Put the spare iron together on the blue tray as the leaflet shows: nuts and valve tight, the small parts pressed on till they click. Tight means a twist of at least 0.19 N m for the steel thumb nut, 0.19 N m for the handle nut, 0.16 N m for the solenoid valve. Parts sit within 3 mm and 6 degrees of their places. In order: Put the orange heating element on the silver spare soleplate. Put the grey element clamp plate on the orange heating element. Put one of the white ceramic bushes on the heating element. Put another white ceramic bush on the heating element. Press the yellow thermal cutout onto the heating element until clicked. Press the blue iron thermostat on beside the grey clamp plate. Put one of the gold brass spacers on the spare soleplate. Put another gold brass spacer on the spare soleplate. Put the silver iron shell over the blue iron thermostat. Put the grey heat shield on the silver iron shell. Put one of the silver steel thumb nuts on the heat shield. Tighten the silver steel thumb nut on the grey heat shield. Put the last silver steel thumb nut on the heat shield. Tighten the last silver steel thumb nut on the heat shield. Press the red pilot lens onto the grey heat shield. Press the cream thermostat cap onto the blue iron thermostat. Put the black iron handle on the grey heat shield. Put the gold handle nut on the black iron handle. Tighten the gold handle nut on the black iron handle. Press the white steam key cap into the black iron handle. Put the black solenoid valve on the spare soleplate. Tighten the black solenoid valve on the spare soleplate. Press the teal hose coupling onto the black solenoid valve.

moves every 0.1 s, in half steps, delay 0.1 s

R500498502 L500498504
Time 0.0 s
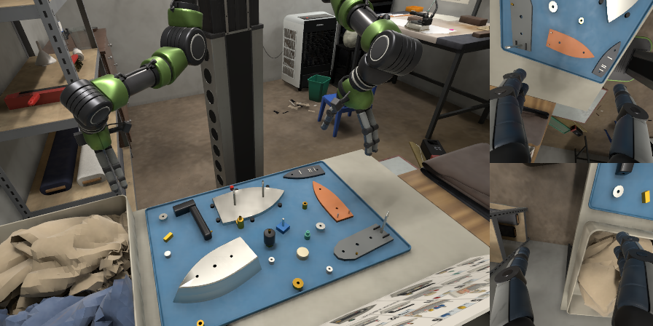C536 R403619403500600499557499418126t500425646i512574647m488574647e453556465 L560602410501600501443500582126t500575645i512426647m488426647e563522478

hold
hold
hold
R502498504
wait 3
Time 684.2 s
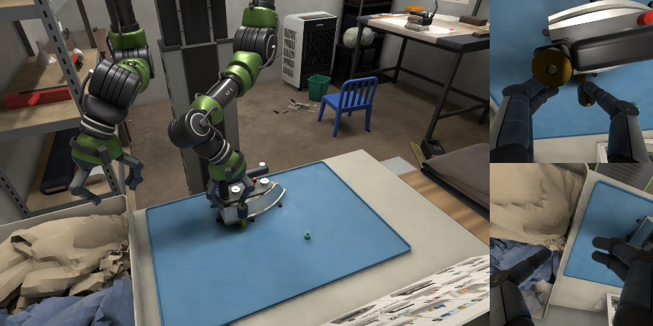C536 R423606366501600499574500567058t500462636i512537637m488537637e417565461 L488634384500600499599500511038t500529646i512474646m488474646e505557459

L535500467
L523500468t500499500
Lt500498499
L505498494t500497499
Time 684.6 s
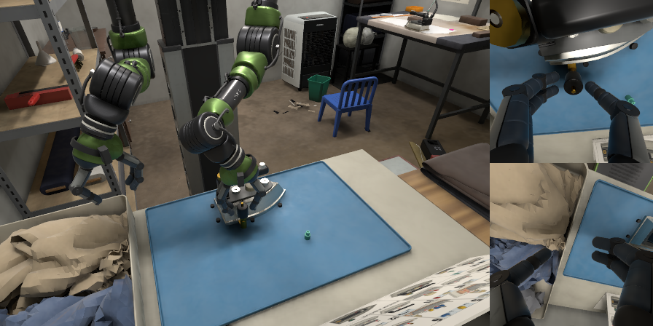C536 R423606366501600499574500567058t500462636i512537637m488537637e417565461 L491634379500600499599500511038t500529646i512474646m488474646e506556455

hold
Lt500499500
hold
hold
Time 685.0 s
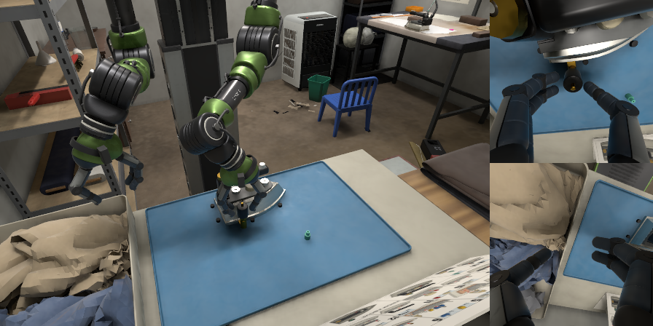C536 R423606367501600499574500567058t500462636i512537637m488537637e417565461 L492634379500600499599500511036t500527645i512474646m488474646e506556455

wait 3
L500498502
L496498500
L490498495
L489498493
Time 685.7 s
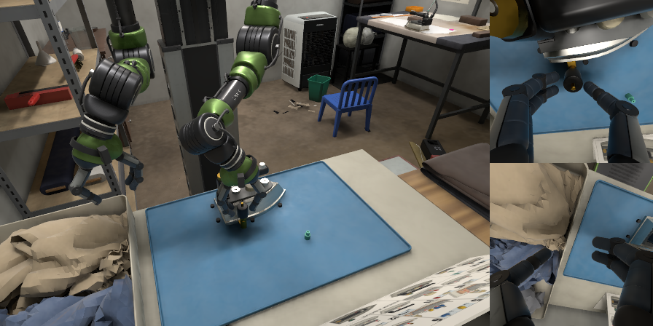C536 R423606366501600499574500567058t500462636i512537637m488537637e417565461 L491634379500600499599500511036t500527645i512474646m488474646e505556454

L489498493
L489498493
L488498495
L486496495t500497499
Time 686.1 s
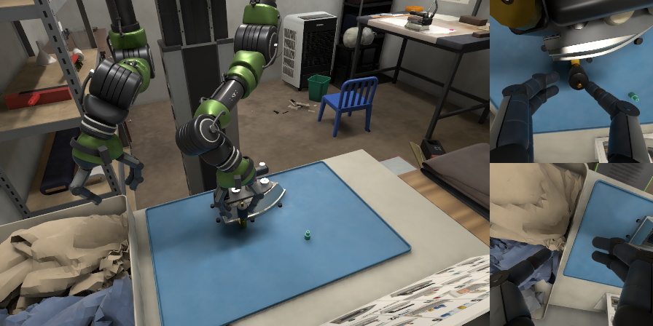C536 R423606366501600499574500567058t500462636i512537637m488537637e417565461 L489634378500600499599500511039t500530646i512474646m488474646e504554452

L486496495t500495499
L487496493
L486496495t500492499
L484496497
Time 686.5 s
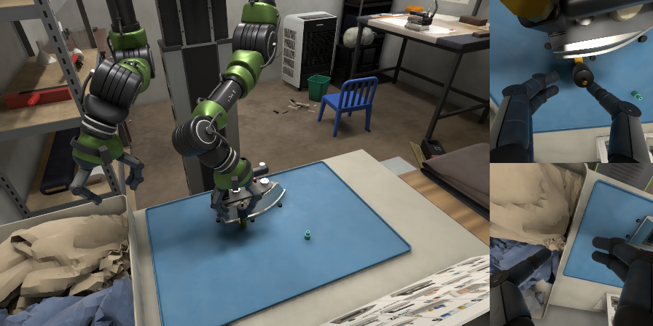C536 R423606366501600499574500567058t500462636i512537637m488537637e417565461 L488634376500600499599500511041t500532646i512474646m488474646e503553450

L484496501t500491498
L482496502t500490498
L481498506t500490498
L481498506t500491498
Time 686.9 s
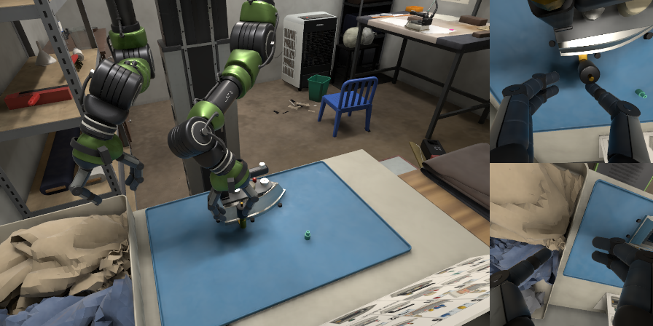C536 R423606366501600499574500567058t500462636i512537637m488537637e417565462 L485633375500600499599500511035t500526645i512474646m488474646e501552449

L485498507
L487500509t500498499
L489500511t500500501
L491500513t500503501
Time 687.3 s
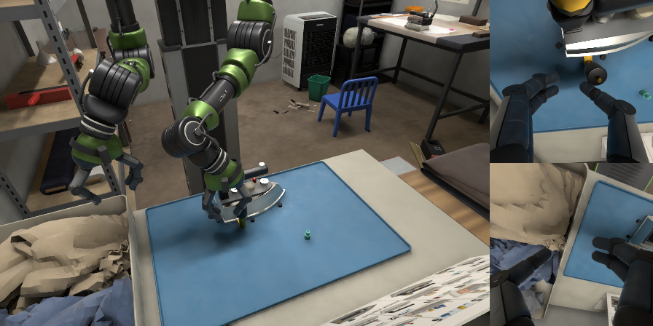C536 R423606366501600499574500567058t500462636i512537637m488537637e417565462 L482633376500600499599500511030t500521644i512474646m488474646e500551448

L493500515t500504501
L493502515t500505501
L494502518t500506501
L496502518t500506501
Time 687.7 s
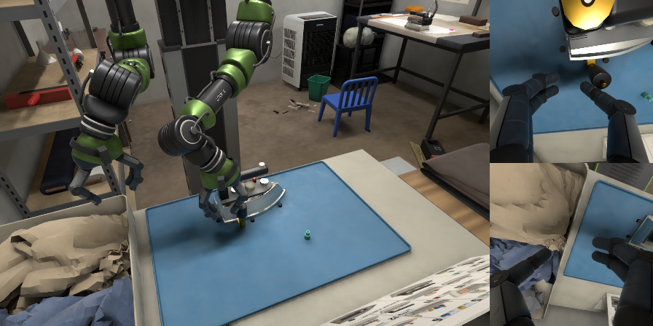C536 R423606366501600499574500567058t500462636i512537637m488537637e417565461 L480633377500600499599500511032t500523645i512474646m488474646e500552449

L500502520t500506501
L502502520t500507501
L502502520
L504502518t500508502
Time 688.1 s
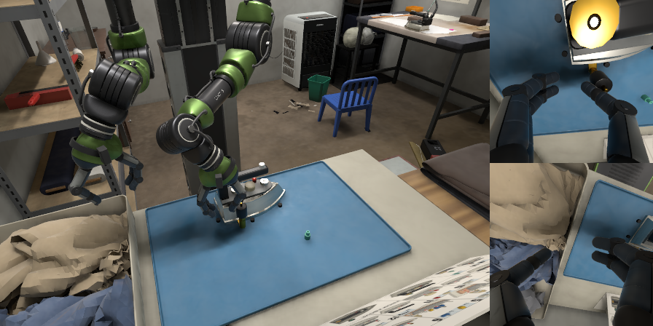C536 R423606366501600499574500567058t500462636i512537637m488537637e417565461 L479633379500600499599500511032t500523644i512474646m488474646e500553452

L506502519t500509502
L510502519t500509502
L512504519t500509502
L514504517t500510502
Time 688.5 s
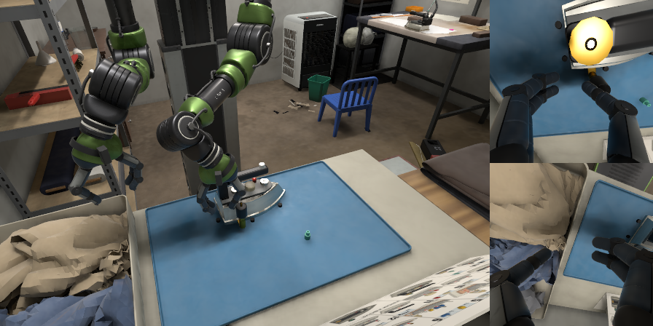C536 R423606366501600499574500567058t500462636i512537637m488537637e417565461 L479633382500600499599500511034t500525645i512474646m488474646e501555454

L515502515
L517502514t500510502
L519504510t500510502
L522504506
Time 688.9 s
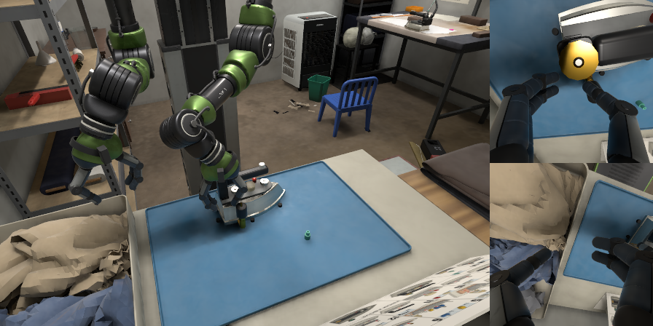C536 R423606367501600499574500567058t500462636i512537637m488537637e417565461 L481633385500600499599500511035t500526646i512474646m488474646e502556456

L522504504t500510501
L520502504
L518500504t500505500
L516498501t500502500
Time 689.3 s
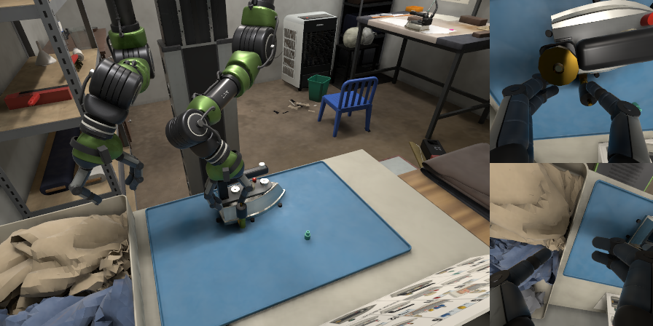C536 R423606366501600499574500567058t500462636i512537637m488537637e417565461 L484634385500600499599500511044t500535647i512474646m488474646e504557458

L516498499t500499500
L514498499t500494499
L514500497t500493499
L514500497t500494499
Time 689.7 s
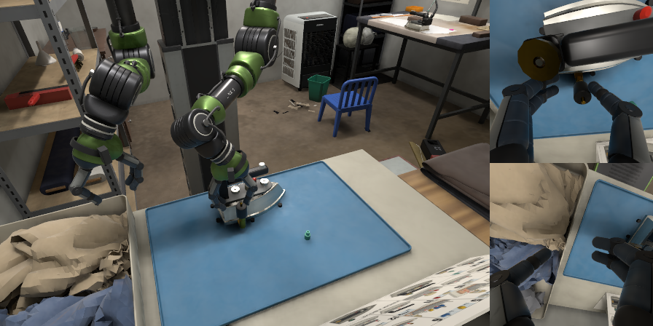C536 R423606366501600499574500567058t500462636i512537637m488537637e417565461 L487634385500600499599500511040t500531646i512474646m488474646e505557458

L514500495t500496499
L511498493
L509498491t500498500
L507498491t500498500
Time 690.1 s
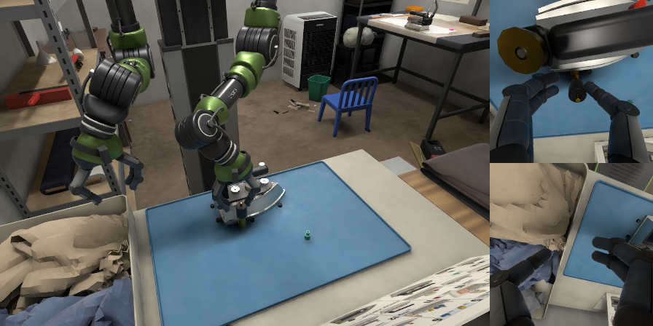C536 R423606366501600499574500567058t500462636i512537637m488537637e417565461 L489634383500600499599500511037t500528645i512474646m488474646e505557458

L507498491
L507500489t500498500
L503498488
L501498488t500498500
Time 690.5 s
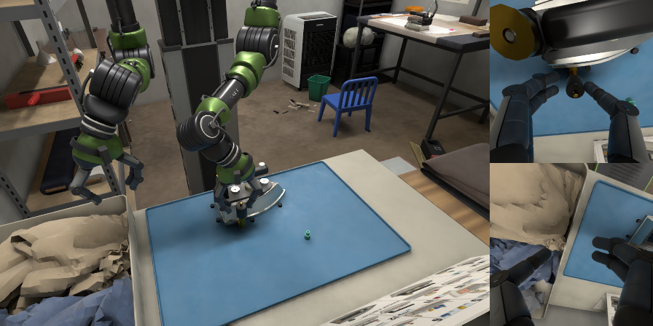C536 R423606366501600499574500567058t500462636i512537637m488537637e417565461 L490634381500600499599500511036t500527646i512474646m488474646e505556456

L497496488
L497498488
L495498487t500497499
L493496487
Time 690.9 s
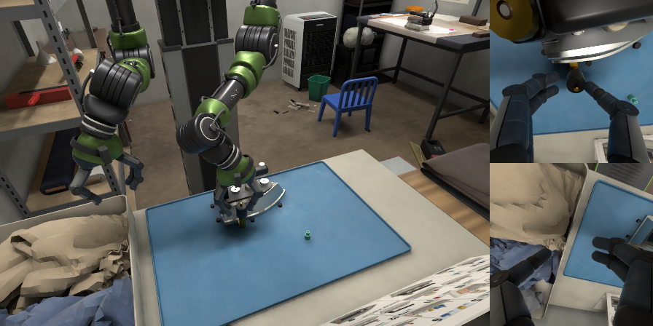C536 R423606366501600499574500567058t500462636i512537637m488537637e417565461 L489634379500600499599500511037t500528646i512474646m488474646e504555453

L491496489t500496499
L489498493
L487498493
L486500495t500495499
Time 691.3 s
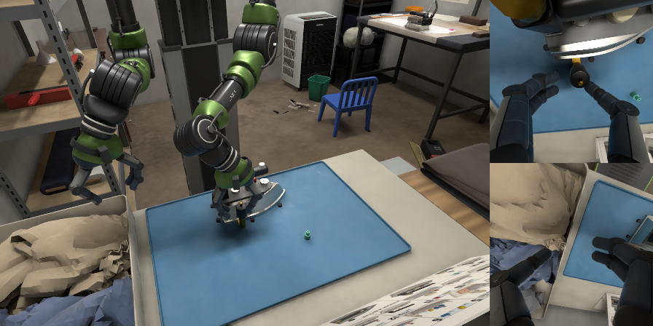C536 R423606366501600499574500567058t500462636i512537637m488537637e417565461 L488634377500600499599500511038t500529646i512474646m488474646e503554451

L486500495
L484500499
L484500501t500494498
L484500504
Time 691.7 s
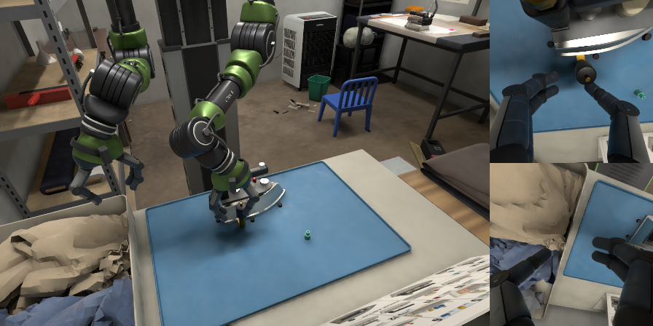C536 R423606366501600499574500567058t500462636i512537637m488537637e417565461 L486634375500600499599500511038t500529646i512474646m488474646e502552449

L483500506t500493498
L483500508t500494499
L483500510
L487500513t500498500
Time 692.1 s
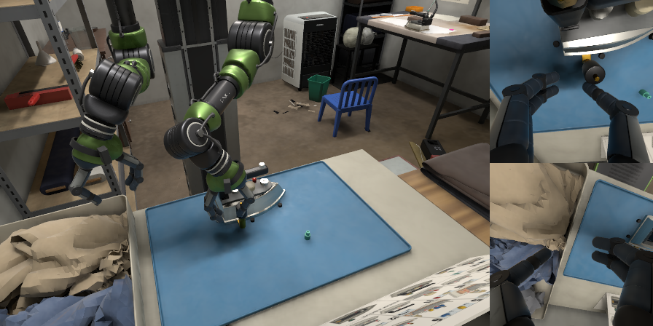C536 R423606366501600499574500567058t500462636i512537637m488537637e417565462 L483634375500600499599500511033t500524644i512474646m488474646e500551448

L489500515
L491500513t500502501
L493500513t500504501
L493500513
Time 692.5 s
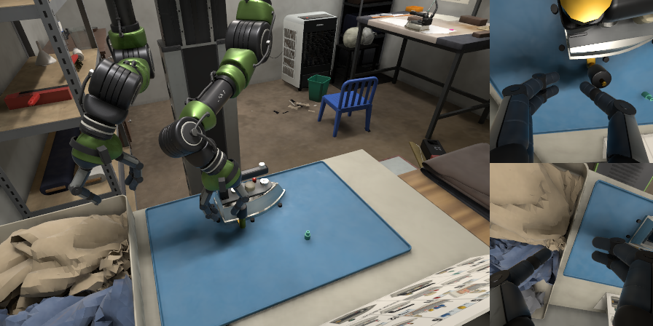C536 R423606366501600499574500567058t500462636i512537637m488537637e417565461 L481634377500600499599500511031t500522644i512474646m488474646e499551449

L495500516t500505501
L496500518t500505501
L498500520t500506501
L500500522t500506502
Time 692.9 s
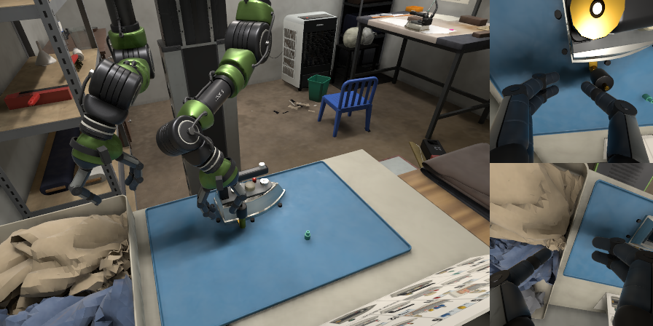C536 R423606366501600499574500567058t500462636i512537637m488537637e417565461 L479634378500600499599500511033t500524645i512474646m488474646e499552450

L502502522t500506502
L504502520t500507502
L508502519
L512502519t500507501
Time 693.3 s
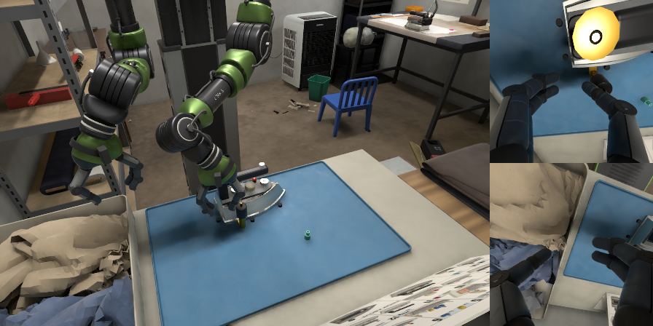C536 R423606366501600499574500567058t500462636i512537637m488537637e417565461 L479633381500600499599500511034t500525645i512474646m488474646e500554453

L514500517t500508501
L514500517
L515500515t500509501
L517500514t500509501
